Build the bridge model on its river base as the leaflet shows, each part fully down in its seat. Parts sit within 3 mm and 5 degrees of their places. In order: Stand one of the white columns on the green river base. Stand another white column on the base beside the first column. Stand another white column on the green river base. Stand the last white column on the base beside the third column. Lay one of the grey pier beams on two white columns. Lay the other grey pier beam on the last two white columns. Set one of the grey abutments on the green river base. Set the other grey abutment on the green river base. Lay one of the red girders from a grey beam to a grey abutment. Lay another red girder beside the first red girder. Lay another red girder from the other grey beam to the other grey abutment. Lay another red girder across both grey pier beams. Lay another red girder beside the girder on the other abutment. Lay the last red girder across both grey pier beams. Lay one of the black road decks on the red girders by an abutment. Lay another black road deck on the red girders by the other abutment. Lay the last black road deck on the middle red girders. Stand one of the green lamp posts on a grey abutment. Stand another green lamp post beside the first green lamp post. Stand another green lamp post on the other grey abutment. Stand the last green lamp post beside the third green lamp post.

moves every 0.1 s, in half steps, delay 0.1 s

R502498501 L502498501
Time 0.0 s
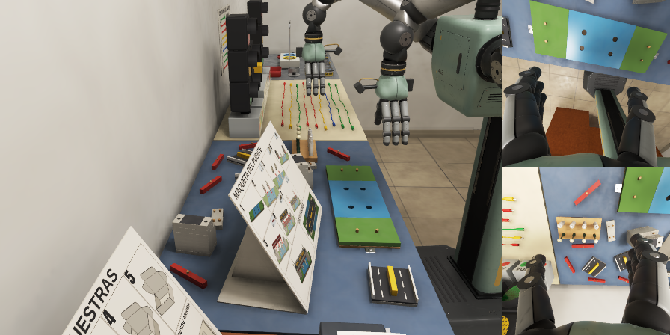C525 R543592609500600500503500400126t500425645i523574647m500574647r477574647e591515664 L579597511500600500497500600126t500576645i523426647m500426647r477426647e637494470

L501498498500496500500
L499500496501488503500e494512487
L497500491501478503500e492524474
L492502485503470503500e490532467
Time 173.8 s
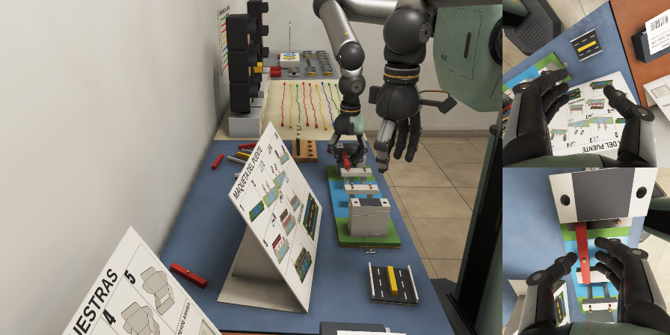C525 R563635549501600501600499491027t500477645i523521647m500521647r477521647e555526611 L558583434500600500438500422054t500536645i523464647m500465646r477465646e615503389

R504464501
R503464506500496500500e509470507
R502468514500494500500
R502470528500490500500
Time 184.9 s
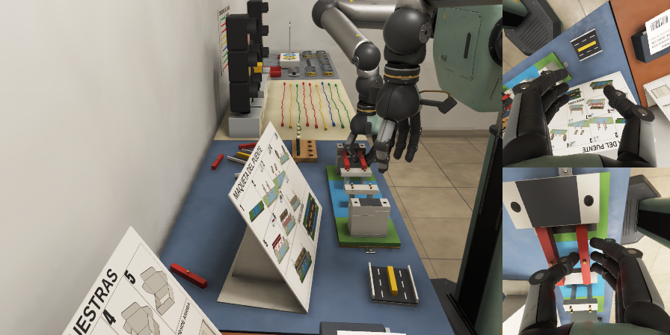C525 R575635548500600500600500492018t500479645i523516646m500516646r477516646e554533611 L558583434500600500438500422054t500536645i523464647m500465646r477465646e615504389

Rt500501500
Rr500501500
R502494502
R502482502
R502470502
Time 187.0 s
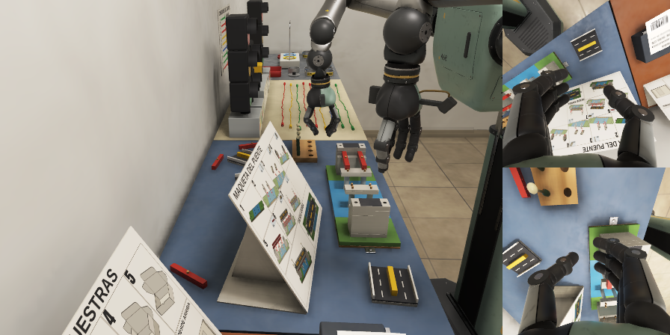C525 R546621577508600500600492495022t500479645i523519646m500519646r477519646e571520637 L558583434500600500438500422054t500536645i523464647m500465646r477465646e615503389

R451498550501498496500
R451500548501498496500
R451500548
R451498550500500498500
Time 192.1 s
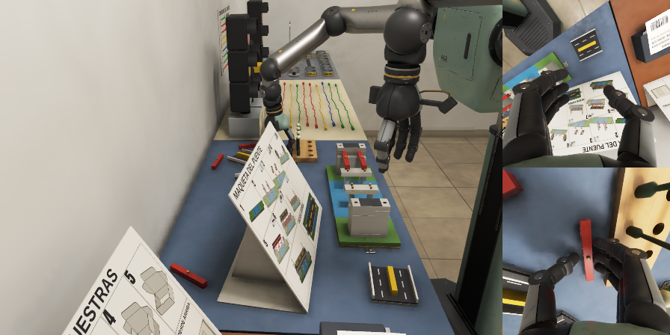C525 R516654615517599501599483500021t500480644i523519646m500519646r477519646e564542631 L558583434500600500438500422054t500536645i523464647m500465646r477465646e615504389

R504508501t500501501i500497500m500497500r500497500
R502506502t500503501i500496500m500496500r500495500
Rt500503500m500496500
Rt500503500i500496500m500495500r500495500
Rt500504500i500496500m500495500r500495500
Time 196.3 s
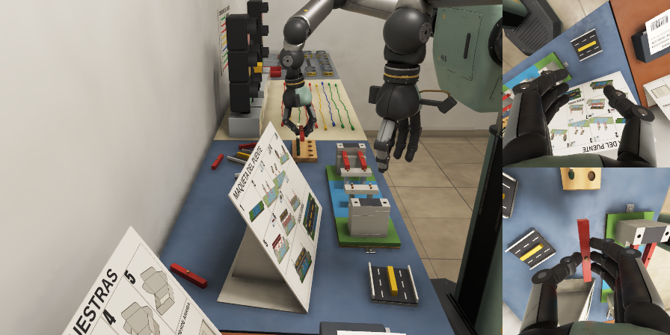C525 R530618567515599500599485495009t500486644i523513646m500512646r477512646e562519623 L558583434500600500438500422054t500536645i523464647m500465646r477465646e615504389

R527490439498502502500e488476461
R525494441e488482459
R527500441
R527500439
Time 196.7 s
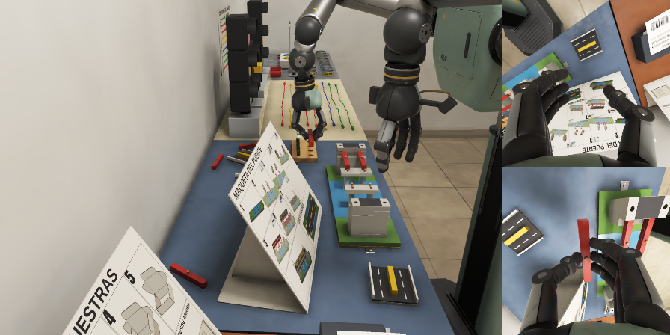C525 R536617553514599500599486494009t500486644i523513646m500512646r477512646e559515615 L558583434500600500438500422054t500536645i523464647m500465646r477465646e615504389

R525502439500502500500
R525504439500502502500
R525504439
R527502439
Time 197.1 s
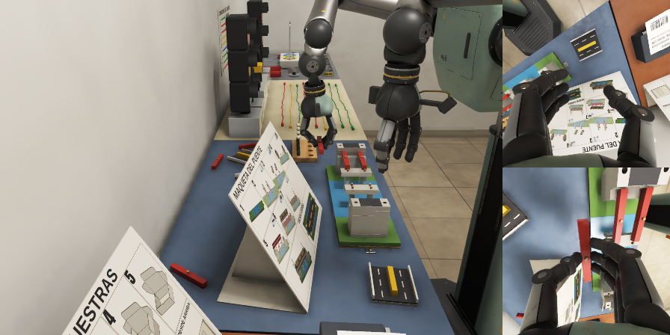C525 R541618539513599500599487493009t500486644i523513646m500512646r477512646e555517605 L558583434500600500438500422054t500536645i523464647m500465646r477465646e615504389

R527502437498500500500r500491496
R525502439498500502500e492502447
R525504439
R525504439
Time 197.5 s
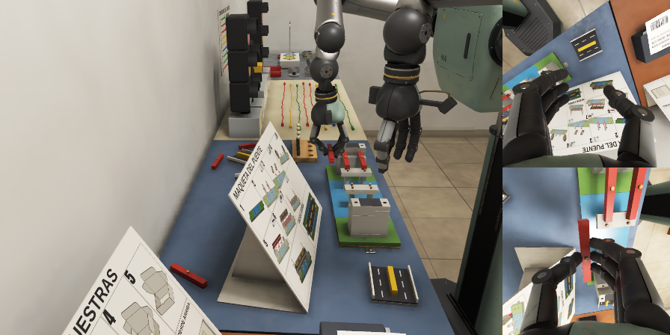C525 R547619524512599500599488493009t500486644i523513646m500512646r477511646e552518591 L558583434500600500438500422054t500536645i523464647m500465646r477465646e615504389

R525504439498502500500
R525504439498502502500
R525504439
R523506442
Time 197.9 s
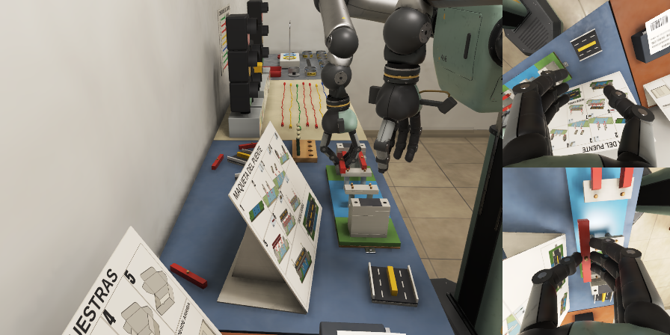C525 R552620511512599499599488493009t500486644i523513646m500512646r477511646e552520582 L558583434500600500438500422054t500536645i523464647m500465646r477465646e615504389

R523510442
R520518444
R517526451500500502500
R511530466
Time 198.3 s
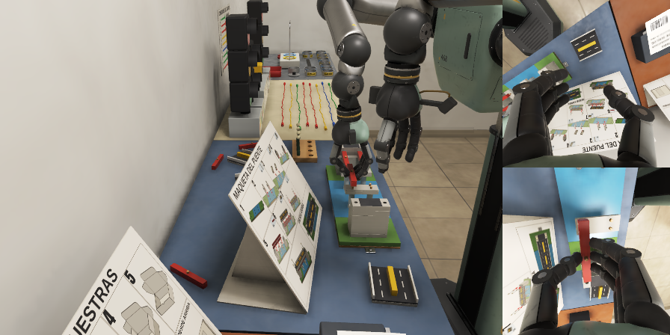C525 R556623498512599499599488493009t500486644i523513646m500512646r477511646e552523569 L558583434500600500438500422054t500536645i523464647m500465646r477465646e615504389

R507532483
R505528493
R502520500
R502510502500500500500e501502492
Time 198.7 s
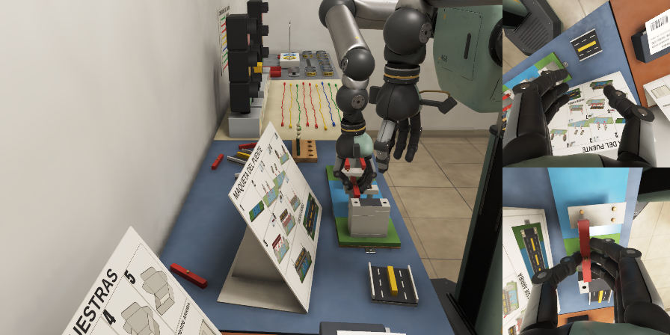C525 R557630494511599500599489493009t500486644i523513646m500512646r477511646e553528562 L558583434500600500438500422054t500536645i523464647m500465646r477465646e615503389

hold
hold
hold
hold
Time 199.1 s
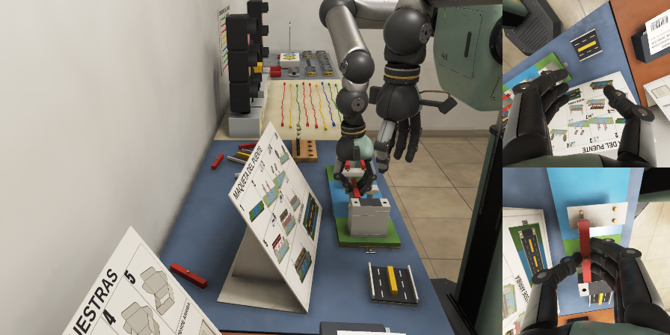C525 R557631494511599500599489492009t500486644i523513646m500512646r477511646e553528561 L558583434500600500438500422054t500536645i523464647m500465646r477465646e615503389

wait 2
R502500502499498494500
R502500500498496490500
hold
R502500502
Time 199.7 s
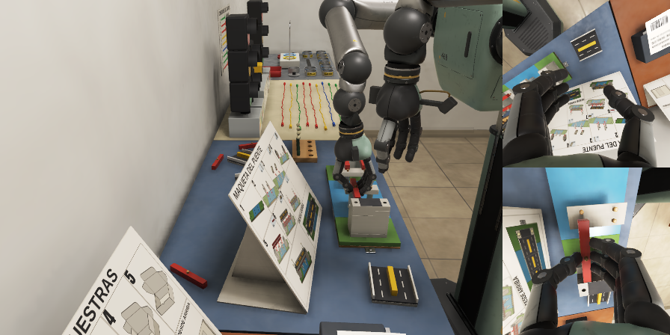C525 R557631494515599499599485494009t500486644i523513646m500512646r477511646e553529562 L558583434500600500438500422054t500536645i523464647m500465646r477465646e615503389

R502502502
R502504502
R502504502
R503504504
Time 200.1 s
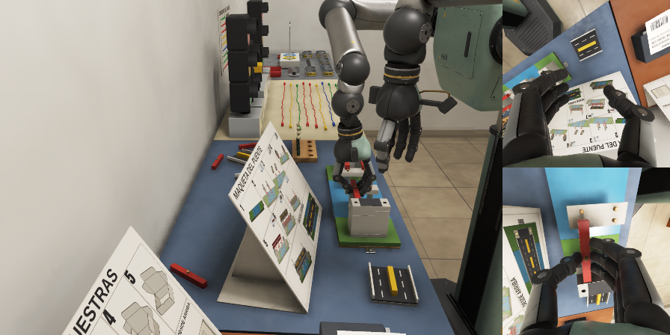C525 R557632494516599499599484494009t500486644i523513646m500512646r477511646e553529562 L558583434500600500438500422054t500536645i523464647m500465646r477465646e615503389

R503504504
R500504502
R500502502
R502502502
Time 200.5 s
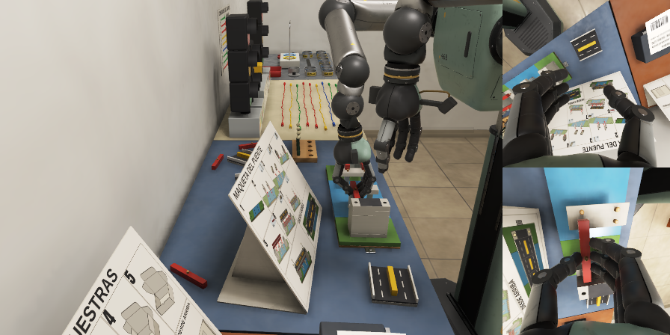C525 R557633494516599499599484494009t500486644i523513646m500512646r477511646e553530561 L558583434500600500438500422054t500536645i523464647m500465646r477465646e615503389

R502504502
R502504502
hold
R503500504
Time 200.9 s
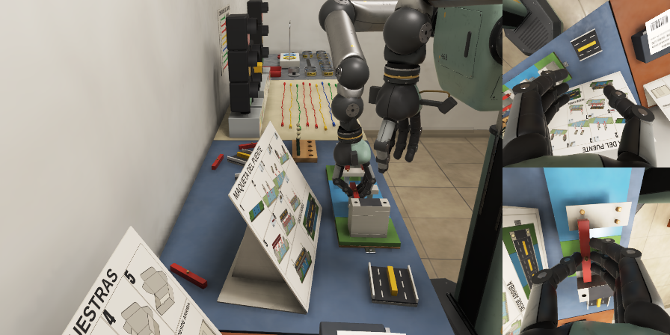C525 R557634494516599499599484494009t500486644i523513646m500512646r477511646e553531561 L558583434500600500438500422054t500536645i523464647m500465646r477465646e615503389

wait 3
Rt500507498i500496499m500496499r500496499 Lt500496500i500504500m500503500r500503500
Rt500499500i500499500m500499500r500499500 Lt500493500i500507500m500507500r500507500
Ri500501500m500501500r500501500 Lt500490500i500510500m500510500r500510500
Lt500489500i500511500m500511500r500511500
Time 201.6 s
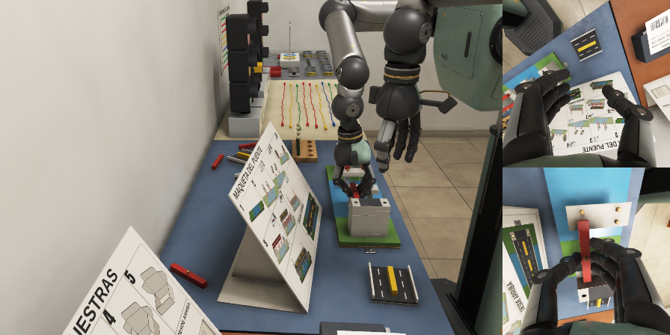C525 R557634494516599499599484494010t500484644i523513646m500513647r477512646e553531561 L558583434500600500438500422047t500533645i523468647m500469646r477469647e615503389

Rt500500499i500501500m500501500r500501500 Lt500494499i500503500m500502500r500503500
Rt500499500i500502500m500502500r500501500 Lt500499500i500501500m500500501
Rt500496500i500505500m500505500r500505500 Lt500498500i500502500m500502500r500502500
Rt500496500i500504500m500504500r500504500 Lt500497499i500503499m500502499
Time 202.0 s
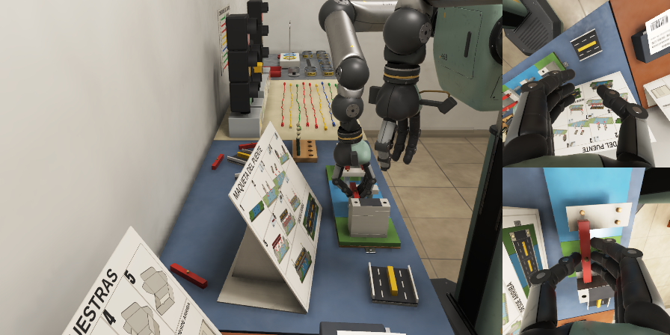C525 R557634494516599499599484494013t500483644i523515646m500514647r477513646e553531561 L558583434500600500438500422035t500526645i523474647m500474647r477475647e615503389

Lt500489496i500507498m500506498r500507498
Rt500498500i500502500m500503500r500504500 Lt500498500i500503500m500503500r500502500
Rt500499501 Lt500496500i500502500m500502500r500502500
Rt500499501 Lt500492498i500504499m500504499r500504499
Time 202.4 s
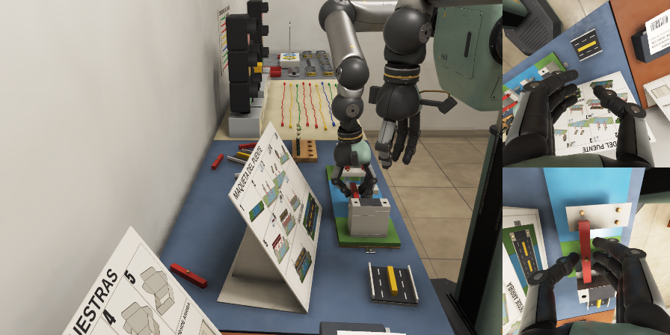C525 R557634494516599499599484494021t500480644i523519646m500518647r477518646e553531561 L558583434500600500438500422025t500521643i523479646m500478646r477479646e615503389

Rt500499501 L496496503t500502501i500499500m500499500r500499500
L488494504m500500501
R500492502i500501500 L477490506
R500482502 L465486508i500499501r500499501
